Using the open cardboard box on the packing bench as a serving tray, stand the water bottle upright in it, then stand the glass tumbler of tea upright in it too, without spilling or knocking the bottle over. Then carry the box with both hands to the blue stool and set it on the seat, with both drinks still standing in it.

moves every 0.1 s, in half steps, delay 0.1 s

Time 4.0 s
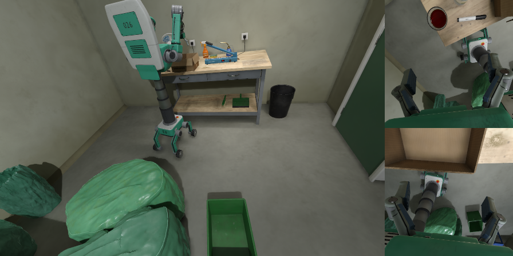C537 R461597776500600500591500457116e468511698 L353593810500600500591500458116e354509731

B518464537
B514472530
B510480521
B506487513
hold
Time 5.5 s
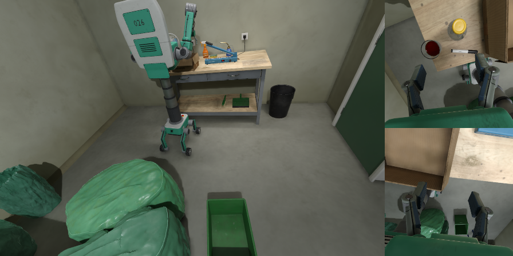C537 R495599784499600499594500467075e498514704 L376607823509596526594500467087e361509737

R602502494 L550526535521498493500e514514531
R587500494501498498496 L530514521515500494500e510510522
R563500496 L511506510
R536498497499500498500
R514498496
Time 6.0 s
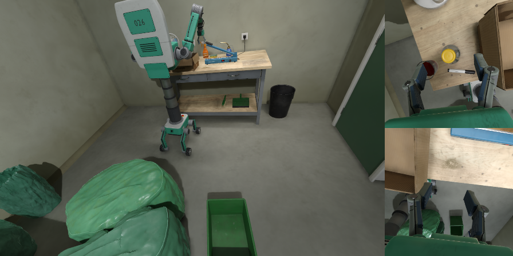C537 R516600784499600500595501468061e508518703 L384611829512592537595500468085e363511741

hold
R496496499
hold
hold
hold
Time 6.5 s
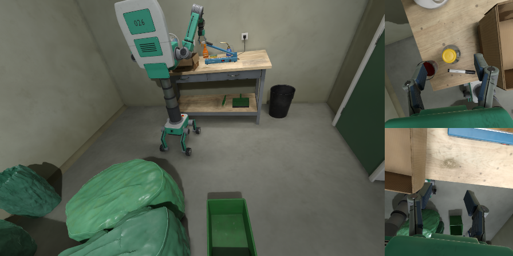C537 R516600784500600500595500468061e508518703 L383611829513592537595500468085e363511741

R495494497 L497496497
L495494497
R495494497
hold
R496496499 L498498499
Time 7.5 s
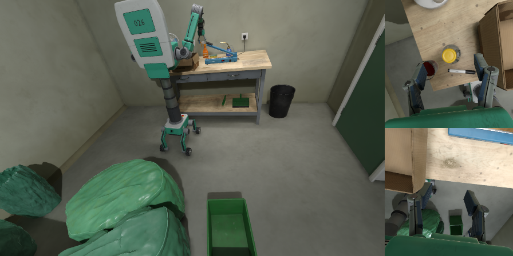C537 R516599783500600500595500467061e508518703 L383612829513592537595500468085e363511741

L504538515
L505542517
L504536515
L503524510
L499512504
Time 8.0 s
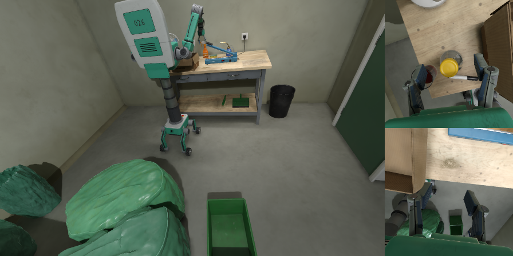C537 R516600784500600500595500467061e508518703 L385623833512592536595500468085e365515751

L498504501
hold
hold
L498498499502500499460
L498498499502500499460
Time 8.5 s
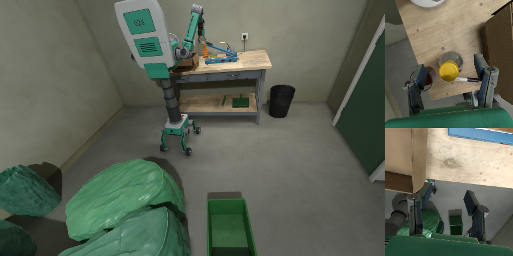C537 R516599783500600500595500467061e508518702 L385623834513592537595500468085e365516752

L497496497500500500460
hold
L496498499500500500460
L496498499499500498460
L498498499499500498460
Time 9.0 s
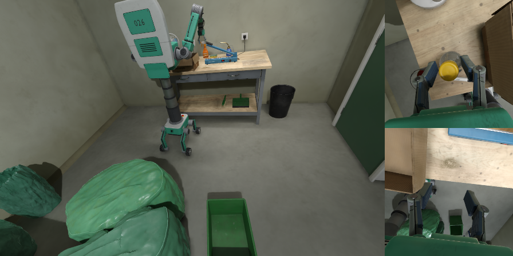C537 R516600783500600500595500467061e508518702 L385623834513592537595500468045e364515752

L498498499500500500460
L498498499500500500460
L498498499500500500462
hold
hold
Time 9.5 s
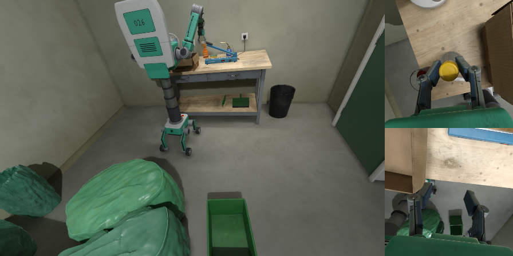C537 R516600783500600500595500467061e508518703 L385623834513592537595500468027e365515752

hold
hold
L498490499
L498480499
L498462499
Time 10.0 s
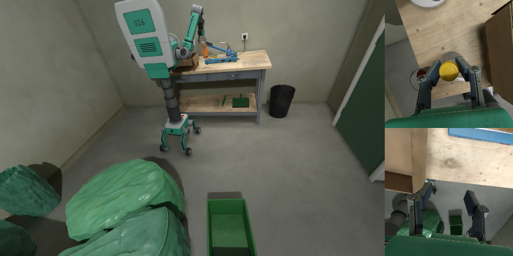C537 R516600784500600500595500467061e508518702 L385622834513592537595500468028e364515751

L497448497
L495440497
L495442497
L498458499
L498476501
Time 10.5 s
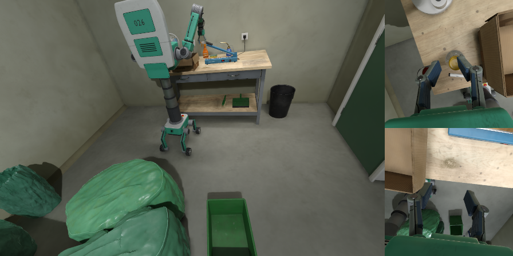C537 R516599783500600500595500467061e508518702 L385610833513592537595500468033e364512745

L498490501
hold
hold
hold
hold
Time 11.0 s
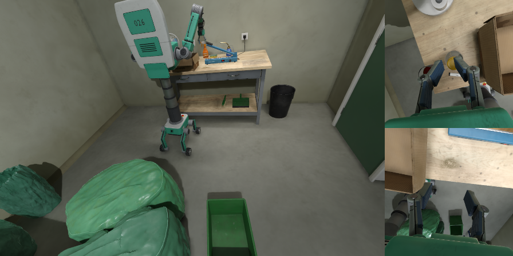C537 R516600783500600500595500467061e508518703 L385608834513592537595500468000e364512743

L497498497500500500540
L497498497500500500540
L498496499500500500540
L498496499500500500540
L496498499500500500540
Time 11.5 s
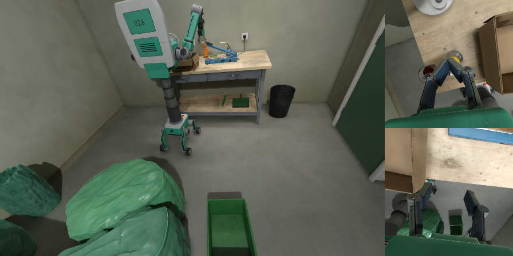C537 R516599783500600500595500467061e508518703 L385608834513592537595500468001e364512743

L496498499500500500540
L498498499500500500540
L498498499502500499536
hold
hold
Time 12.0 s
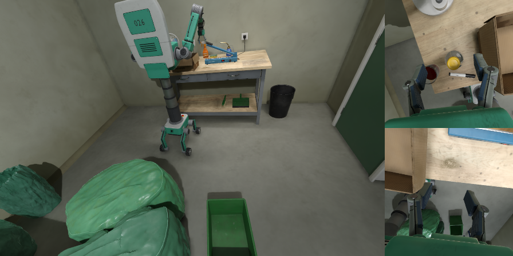C537 R516600783500600500595500467061e508518703 L385608834513592537595500468085e364512743

hold
L496500493
L496506485
L499520480
L501536481
L502548493
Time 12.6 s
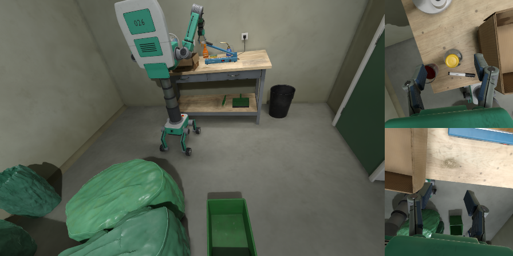C537 R516599783500600500595500467061e508518703 L386612831513592538595500468085e364512743

L503554510
L502546514
L501530512
L499512504
hold
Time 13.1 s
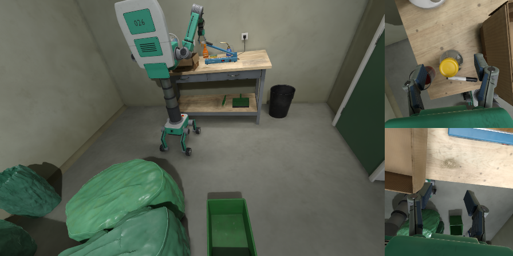C537 R516600784500600500595500467061e508518703 L387623833513592537595500468085e365515752

hold
L498498499500500500460
L498498499500500500460
L498498499500500500460
hold
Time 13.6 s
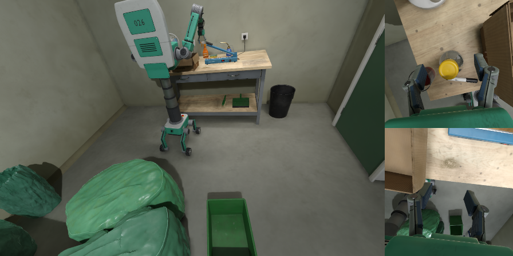C537 R516600783500600500595500467061e508518703 L387623833513592537595500468081e365515752

L498498499499500498460
L498498499499500498460
L498498499500500500460
L498496499500500500460
L498496499500500500490
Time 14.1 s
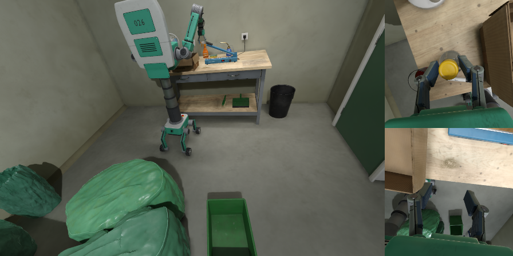C537 R516600783500600500595500467061e508518703 L387623833513592537595500468027e365515752

L496496499500500500490
L496496499500500500490
hold
hold
hold
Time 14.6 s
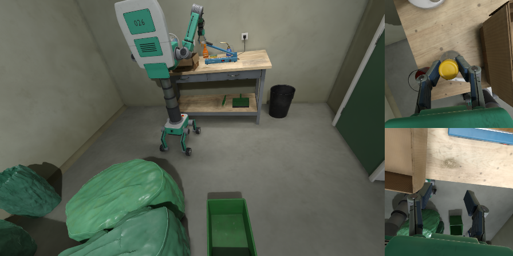C537 R516600783500600500595500467061e508518702 L387623833513592537595500467028e365515752

hold
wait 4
L495488497
L495478497
L498460499
L499448498e509492473
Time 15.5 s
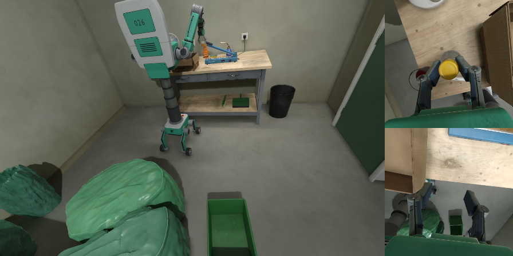C537 R516600784500600500595500467061e508518702 L387622833513592537595500468028e365515751

L497440497
L497442497
L498454499
L498472499
L498486499
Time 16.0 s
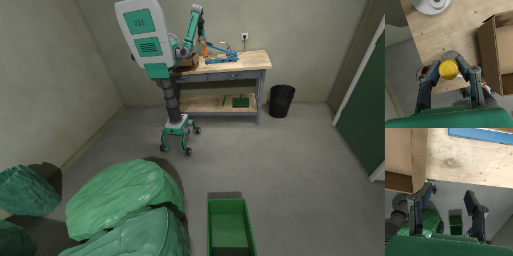C537 R516599783500600500595500467061e508518702 L387609833513592537595500468028e365512743

hold
hold
hold
Le481498515
Le458492523
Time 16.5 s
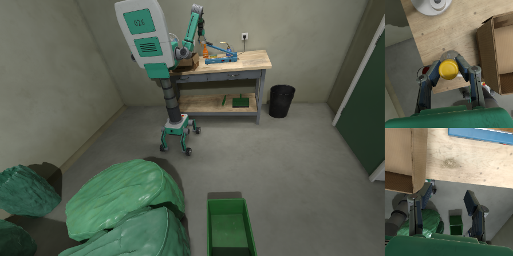C537 R516600783500600500595500467061e508518702 L387608833513592537595500468028e364512743

Le447492528
Le446494531
Le448498530
Le448500532
Le448502532
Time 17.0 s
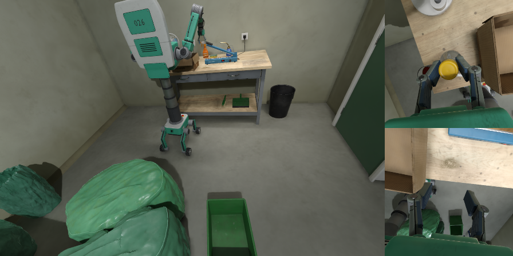C537 R516600783500600500595500467061e508518702 L387608833512592537595500468028e353510748

Le449504534
Le447508534
Le445510537
Le444514539
Le442518540
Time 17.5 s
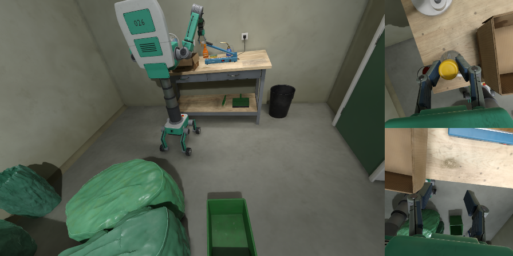C537 R516599783500600500595500467061e508518702 L387608833512592537595500468028e336511756

Le439524543
Le436528548
Le434534550
Le433542552
Le433550554
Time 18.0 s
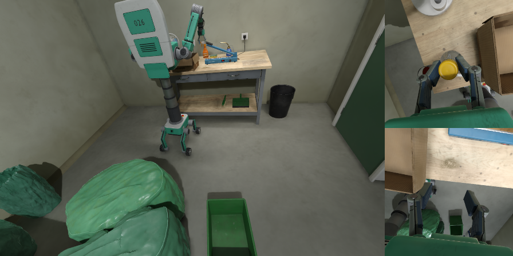C537 R516599784500600500595500467061e508518702 L387608833512592537595500468028e320518767

Le436558558
Le440564557
Le446570555
Le452574554
L501490496e467560541
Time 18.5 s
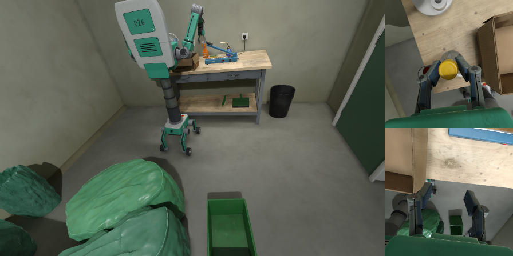C537 R516599784500600500595500467061e508518702 L387608833512592537595501468028e307530778

L505484495e489528521
L512470491
L519452487
L529432484
L537416482e532474490
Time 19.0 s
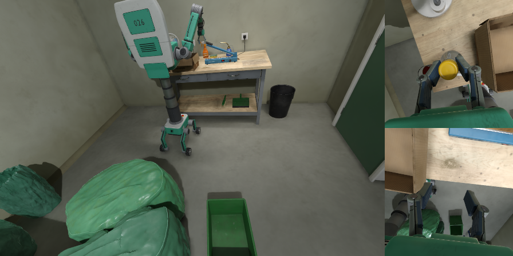C537 R515599784500600500595500467061e508518702 L389602832513592537595500468028e305534781

L544406480e538474488
L550404477e546472486
L561412472e557470487
L573428469e568472491
L586450463e579478494
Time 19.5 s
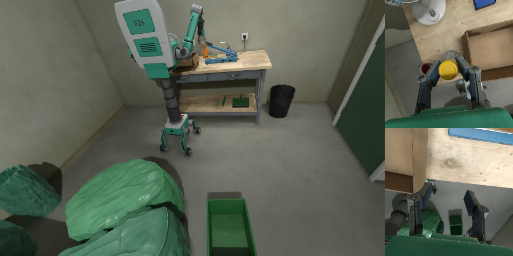C537 R515599784500600500595500467061e508518702 L401581828513592537595500467028e314528778

L597470460e590484495
L602486457e596488494
L601494457e595494492
L600494456e596500490
L600494456e598506489
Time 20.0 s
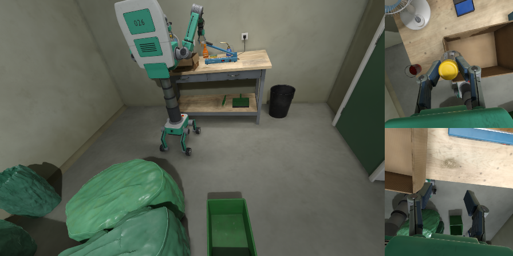C537 R516600784500600500595500467061e508518702 L426574818512592537595500468028e337523775

L601494457e599510485
L599494458e601516482
L593496459e596520479
L585498461e590524479
L571508469e576530489
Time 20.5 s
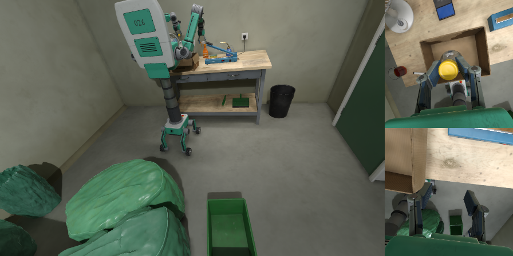C537 R516600783500600500595500467061e508518702 L453574807512592537595500468028e363525770

L552524476e556532500
L529548484e537530507
L513568493e520526513
L501584496e515526517
L495590497e513526519
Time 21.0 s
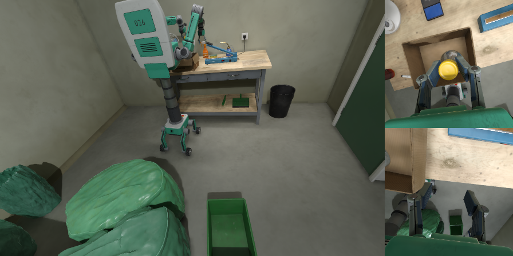C537 R516600783500600500595500467061e507518703 L467587802513592537595500468028e375533770

L493596498500500500500e516530521
L495594497e519532518
L497586497e522532515
L497570497e522530513
L495550497
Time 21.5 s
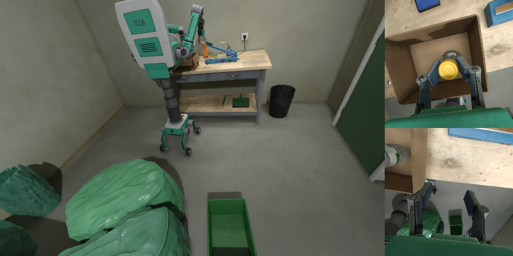C537 R516600784500600500595500467061e507518702 L467611802513592537595499468028e377538774

L495534495
L495520497
L495512497
L497506497
L497500497
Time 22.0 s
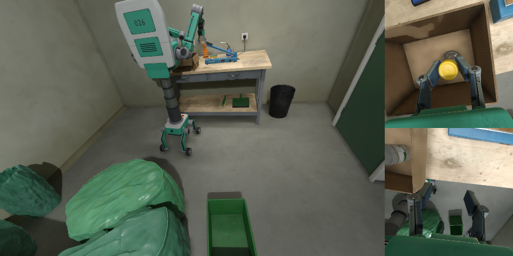C537 R516600783500600500595500467061e507518702 L467621802513592537595500468027e380541775

L497498497500500500540
L496498499500500500540
L496498499500500500540
L498498499500500500538
hold
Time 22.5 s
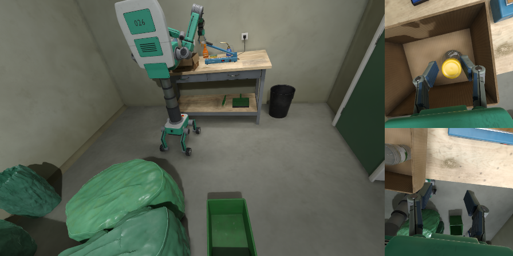C537 R516600783500600500595500467061e507518703 L467622802513592537595500468056e380541775

hold
hold
hold
hold
hold
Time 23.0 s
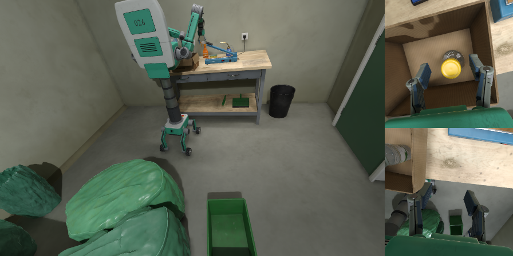C537 R516600783500600500595500467061e507518703 L467622802513592537595500468071e380541775

hold
L496484499
L494468500
L484450502e481490505
L468444504498500501505
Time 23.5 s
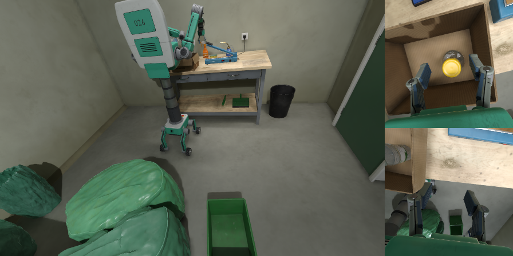C537 R516600783500600500595500467061e507518703 L466618802513592537595500468071e378539774

L439456514494500502500
L414474520490500503509
L397492525490500503500e416488536
L391500526491500504505e412494537
L389508527489500505500e414500535
